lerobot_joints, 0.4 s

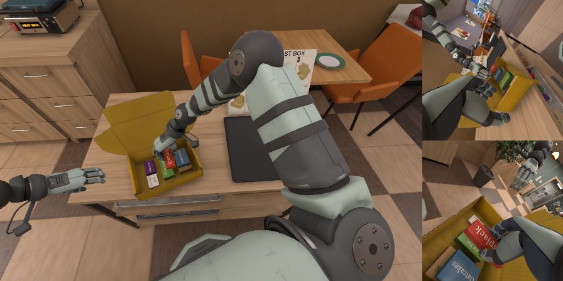R joints 120 2 14 94 -24 -20 -72, 485 -20 859, 0 0 -100, 7 100 0, 29, tips 12 19 104, 17 60 105, 3 60 105, -11 60 102. L joints 139 36 -8 112 -31 -28 -110, 450 221 913, 26 -16 -95, 0 99 -17, 48, tips 13 -9 105, 18 -69 105, 3 -70 105, -10 -70 102. Torso joints 708. Base. Head -25 55. Camera 120 -29 1430, 52 -24 -82, -42 -91 0
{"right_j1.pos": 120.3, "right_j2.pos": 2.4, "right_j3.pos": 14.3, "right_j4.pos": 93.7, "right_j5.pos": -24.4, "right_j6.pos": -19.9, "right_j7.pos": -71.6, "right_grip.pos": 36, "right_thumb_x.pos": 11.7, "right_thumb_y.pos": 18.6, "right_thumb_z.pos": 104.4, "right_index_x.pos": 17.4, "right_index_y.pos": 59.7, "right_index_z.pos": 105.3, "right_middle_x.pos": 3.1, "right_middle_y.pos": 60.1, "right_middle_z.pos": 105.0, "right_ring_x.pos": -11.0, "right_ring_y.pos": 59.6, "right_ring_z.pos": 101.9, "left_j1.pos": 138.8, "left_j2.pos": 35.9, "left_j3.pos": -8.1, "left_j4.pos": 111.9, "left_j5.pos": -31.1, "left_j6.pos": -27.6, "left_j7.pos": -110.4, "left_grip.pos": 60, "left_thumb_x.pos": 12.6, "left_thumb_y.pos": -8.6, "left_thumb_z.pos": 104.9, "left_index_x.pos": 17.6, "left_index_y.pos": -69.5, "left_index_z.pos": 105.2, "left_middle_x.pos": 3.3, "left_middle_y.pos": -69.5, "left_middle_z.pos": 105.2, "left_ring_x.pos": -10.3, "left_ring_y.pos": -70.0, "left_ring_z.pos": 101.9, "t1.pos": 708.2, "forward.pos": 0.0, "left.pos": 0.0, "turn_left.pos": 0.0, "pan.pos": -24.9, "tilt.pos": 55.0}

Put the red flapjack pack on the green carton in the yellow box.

{"right_j1.pos": 108.5, "right_j2.pos": -1.6, "right_j3.pos": 14.9, "right_j4.pos": 81.7, "right_j5.pos": -24.8, "right_j6.pos": -20.8, "right_j7.pos": -73.3, "right_grip.pos": 17, "right_thumb_x.pos": 11.9, "right_thumb_y.pos": 41.5, "right_thumb_z.pos": 97.5, "right_index_x.pos": 17.6, "right_index_y.pos": 46.6, "right_index_z.pos": 101.3, "right_middle_x.pos": 3.3, "right_middle_y.pos": 54.7, "right_middle_z.pos": 103.7, "right_ring_x.pos": -10.6, "right_ring_y.pos": 55.7, "right_ring_z.pos": 101.0, "left_j1.pos": 138.9, "left_j2.pos": 35.9, "left_j3.pos": -8.2, "left_j4.pos": 112.0, "left_j5.pos": -31.1, "left_j6.pos": -27.6, "left_j7.pos": -110.5, "left_grip.pos": 60, "left_thumb_x.pos": 12.7, "left_thumb_y.pos": -8.3, "left_thumb_z.pos": 104.9, "left_index_x.pos": 17.6, "left_index_y.pos": -69.7, "left_index_z.pos": 105.2, "left_middle_x.pos": 3.3, "left_middle_y.pos": -69.7, "left_middle_z.pos": 105.2, "left_ring_x.pos": -10.2, "left_ring_y.pos": -70.1, "left_ring_z.pos": 101.9, "t1.pos": 708.2, "forward.pos": 0.0, "left.pos": 0.0, "turn_left.pos": 0.0, "pan.pos": -24.9, "tilt.pos": 55.0}
